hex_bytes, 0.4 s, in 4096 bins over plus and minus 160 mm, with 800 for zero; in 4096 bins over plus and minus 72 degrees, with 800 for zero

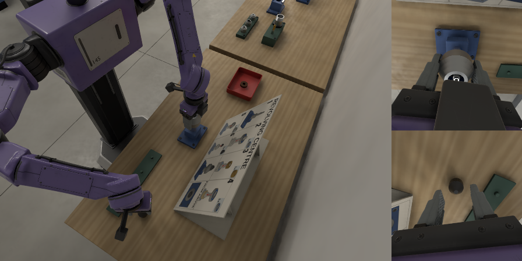R -154 755 163, 0 100 0, -100 0 -5, 48. L 12 700 471, 0 100 0, -60 0 -80, 57. Base. Camera 809, 2 85 52, 100 -3 0

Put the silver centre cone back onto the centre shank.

8008008008008008007E180680C8958008008007FF800800800
